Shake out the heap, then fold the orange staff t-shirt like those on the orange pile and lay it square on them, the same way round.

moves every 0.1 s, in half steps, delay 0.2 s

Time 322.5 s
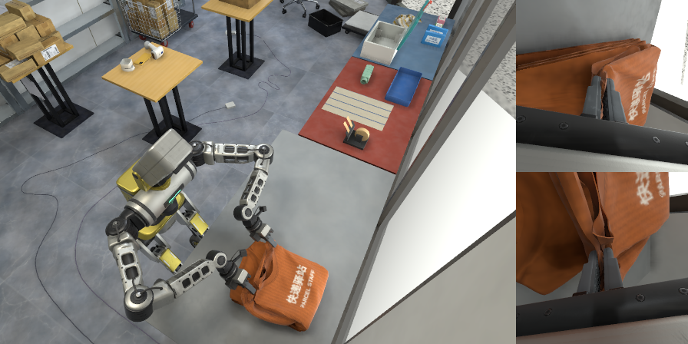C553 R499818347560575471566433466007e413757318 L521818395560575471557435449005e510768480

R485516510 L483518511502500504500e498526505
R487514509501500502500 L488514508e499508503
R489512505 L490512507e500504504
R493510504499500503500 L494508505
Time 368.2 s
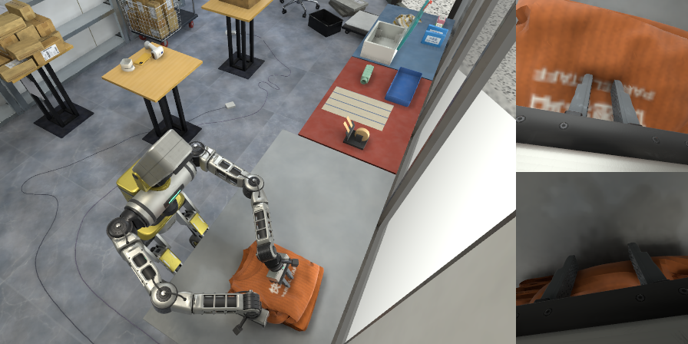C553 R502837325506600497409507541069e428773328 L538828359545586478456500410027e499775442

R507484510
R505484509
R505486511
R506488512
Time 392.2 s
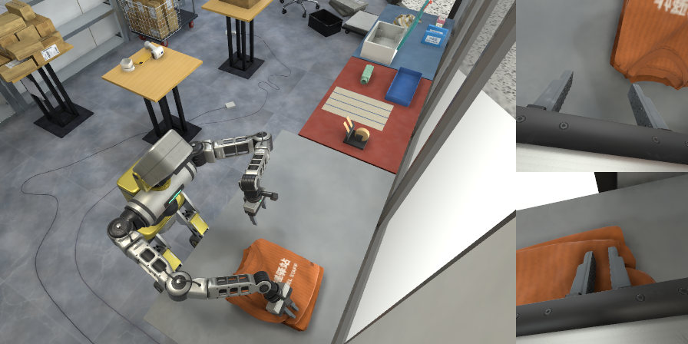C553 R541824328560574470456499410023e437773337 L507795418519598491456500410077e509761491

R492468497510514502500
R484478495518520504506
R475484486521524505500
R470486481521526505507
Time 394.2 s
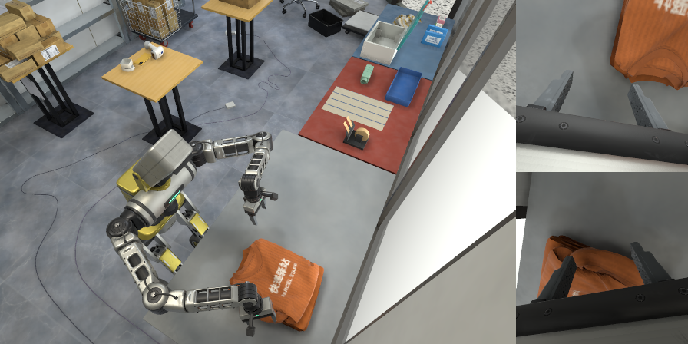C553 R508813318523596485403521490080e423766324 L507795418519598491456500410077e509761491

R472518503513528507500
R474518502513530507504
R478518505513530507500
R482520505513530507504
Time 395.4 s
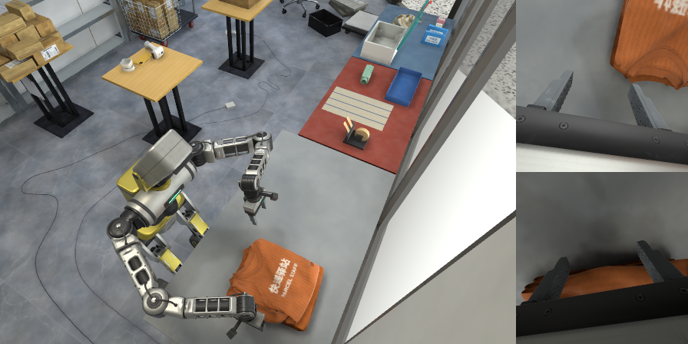C553 R498831320506600497409507541093e422776324 L507795418519598491456500410077e509761491

R501514502
hold
hold
hold
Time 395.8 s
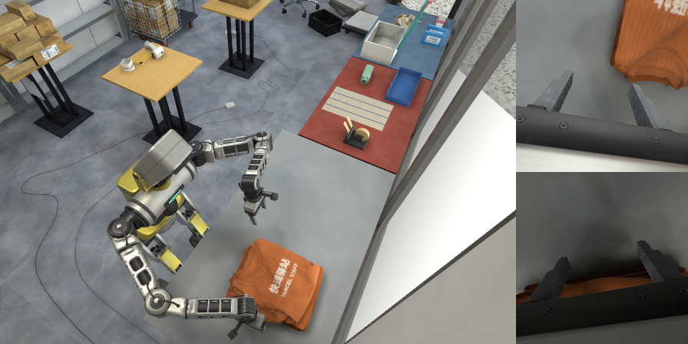C553 R498836321506600497409507541093e423777325 L507795418519598491456500410077e509761491

R503498505504500498500
R505498511509500495500
R508496516512500492500
R509492518515500490500
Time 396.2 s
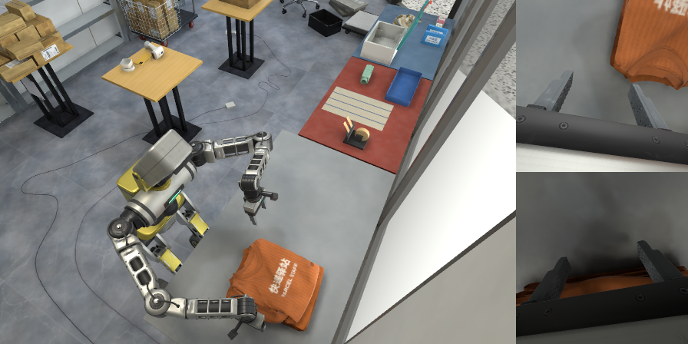C553 R499836322508600500409507541093e422778324 L507795418519598491456500410077e509761491

R510490520520498490500
R511488521523498488500
R511488521526500489500
R510488520525498492500
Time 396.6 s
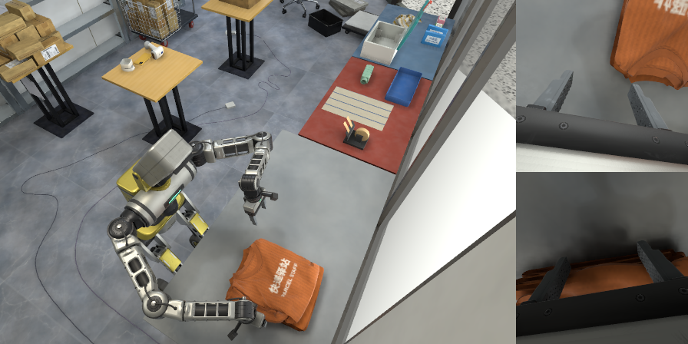C553 R501834327516598515409508541093e420779323 L507795418519598491456500410077e509761491

R509488518518498495500
R508490521508500498500
R509494522502500499500
R511496521
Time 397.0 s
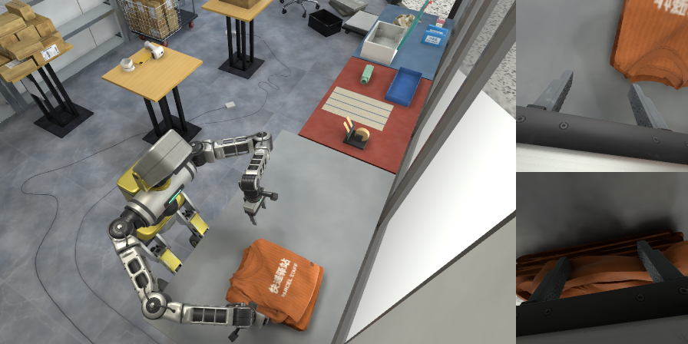C553 R503831331520594528409507542093e420780324 L507795418519598491456500410077e509761491

R510500520
R508500516
R506502512
R505502509
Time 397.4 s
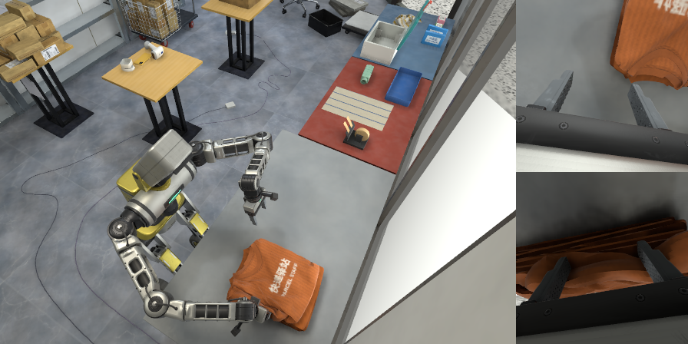C553 R505831335520594528409507542093e422780325 L507795418519598491456500410077e509761491

R504502507
hold
hold
hold
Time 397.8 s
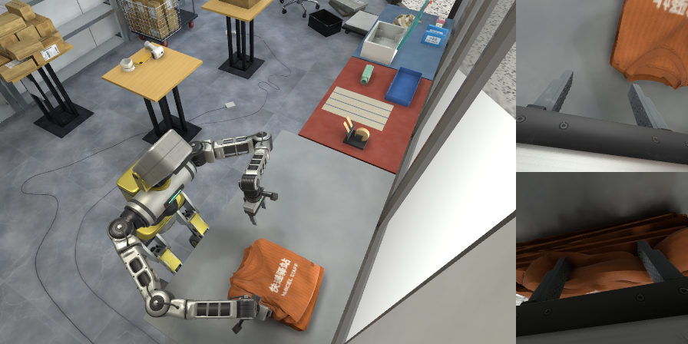C553 R506831336519594528409507541093e423780325 L507795418519598491456500410077e509761491

hold
R496500488
R490498476
R481492463
R478486457
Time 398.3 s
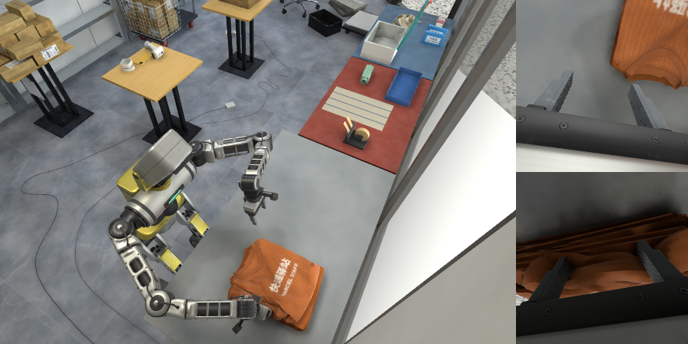C553 R505831335520594528409507541093e422780324 L507795418519598491456500410077e509761491

R482482460497496499500
R486480469494490496503
R487476480488482495500
R488472486485476492500
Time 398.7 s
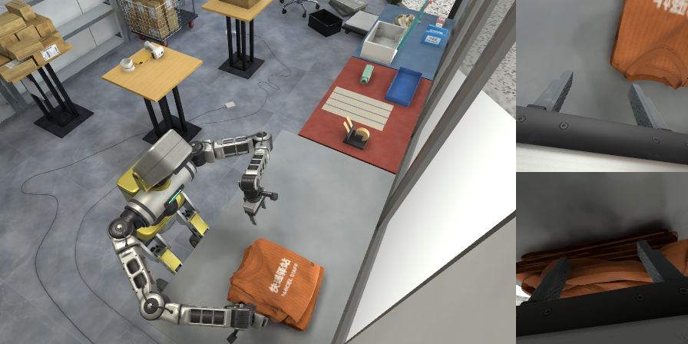C553 R501828326520594527408508539094e418778322 L507795418519598491456500410077e509761491

R489468488482474491500
R488464490483474493500
R487462493483474493500
R488462495483474493503
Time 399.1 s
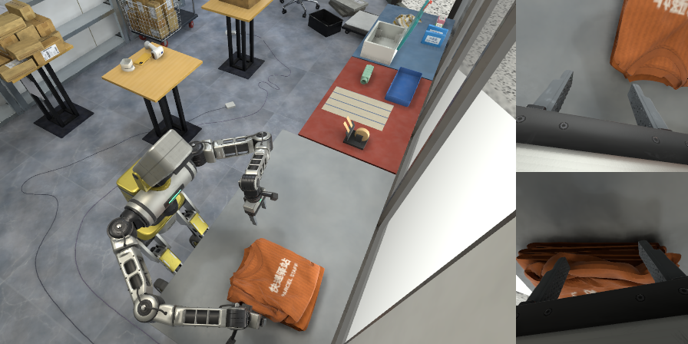C553 R498821323521596519404517521096e414774319 L507795418519598491456500410077e509761491

R489462496485474492500
R490462498485474492500
R491466500483474493500
R492468502483474493500
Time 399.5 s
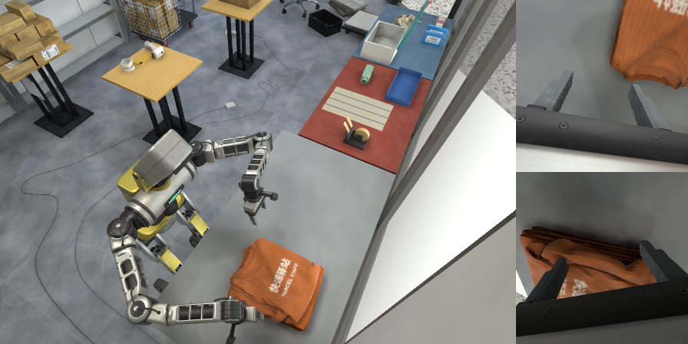C553 R496812322524596511403524498099e411771317 L507795418519598491456500410077e509761491

R492470502485474497500
R492472502484472499503
R494472505484472499500
R494472505484472499500
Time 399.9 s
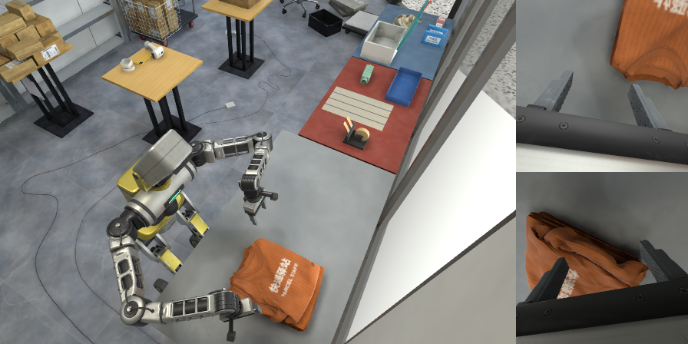C553 R494805322526596504407526475099e409767316 L507795418519598491456500410077e509761491

R494472505484472499500
R495474507484472499500
R496474509484472499500
R496474509487472500503
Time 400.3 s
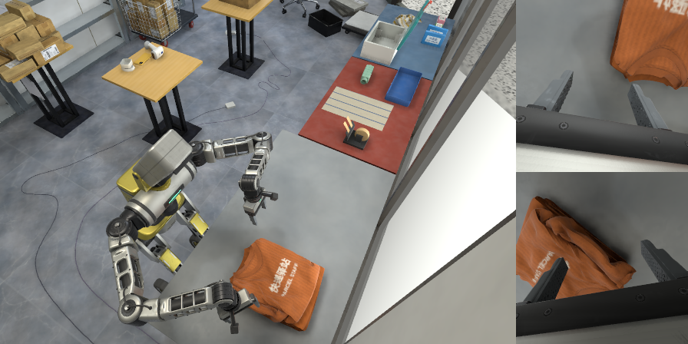C553 R492799323527596497415522452102e408764316 L507795418519598491456500410077e509761491

R496474509487472500500
R496474513484472499500
R497474515484474499500
R498474514484474499500
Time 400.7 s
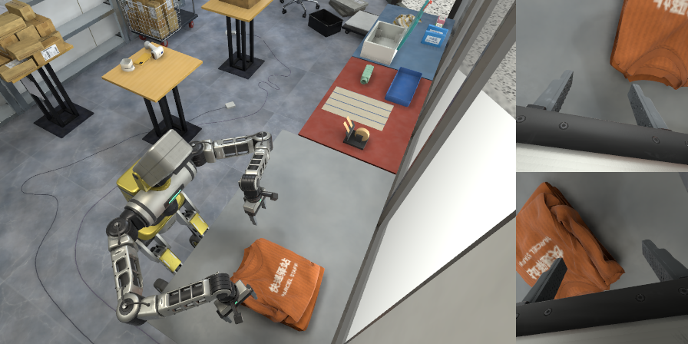C553 R491793326528596492428516433105e408761316 L507795418519598491456500410077e509761491

R498476514484472499500e498482501
R499478516486472498504e498484501
R500478518486472498500e498488501
R501480520484472499500e502486504
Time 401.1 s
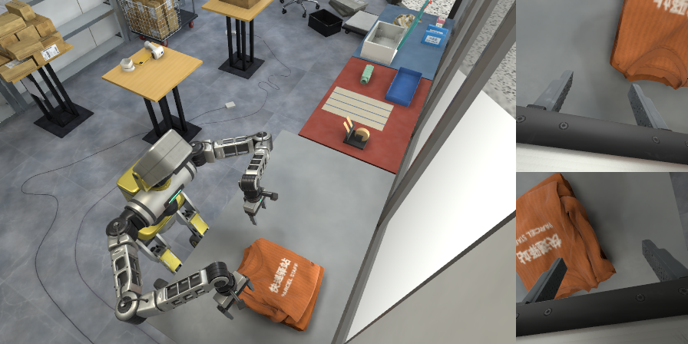C553 R491787329531594487444507417105e408758316 L507795418519598491456500410077e509760491

R501480520487476500500
R500486518489480501500
R502488513491484500500
R502492508495490498500
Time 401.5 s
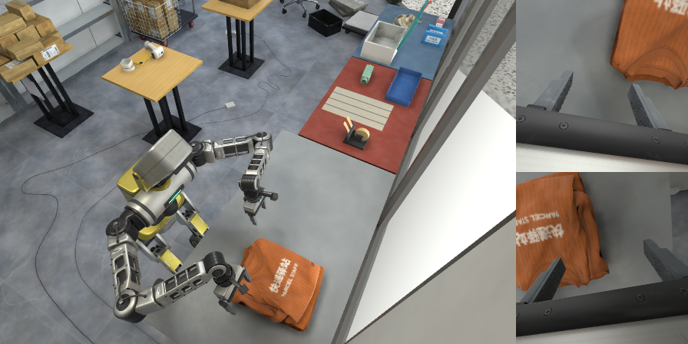C553 R491783333535592483461498408109e408755317 L507795418519598491456500410077e509761491

R500496504497494499500
hold
hold
hold
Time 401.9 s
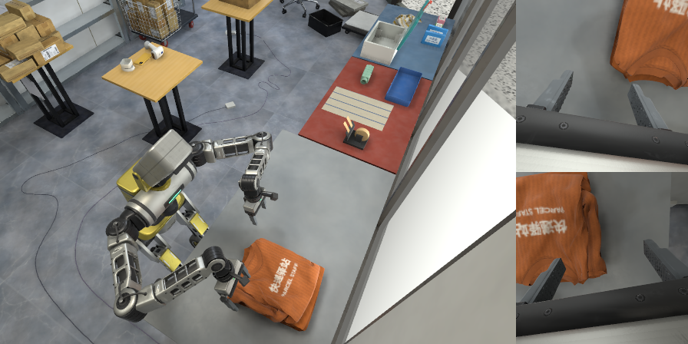C553 R491782335536591482468494405109e408754317 L507795418519598491456500410077e509761491

hold
hold
hold
hold
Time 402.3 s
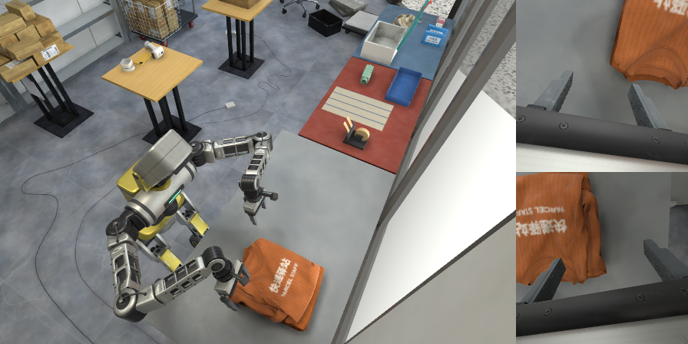C553 R491782335536591482468494405109e408754317 L507795418519598491456500410077e509761491

hold
hold
hold
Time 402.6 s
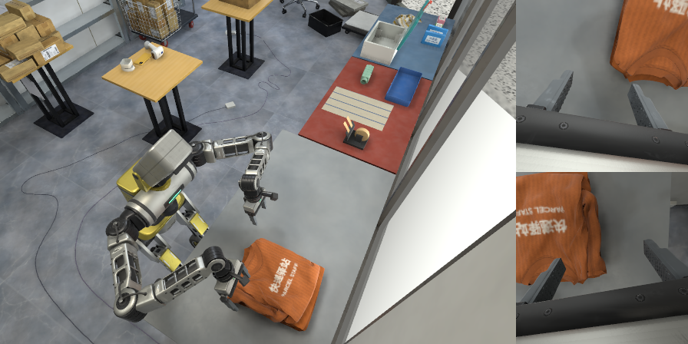C553 R491782335536591482468494405109e408754317 L507795418519598491456500410077e509761491

hold
hold
hold
hold
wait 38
done
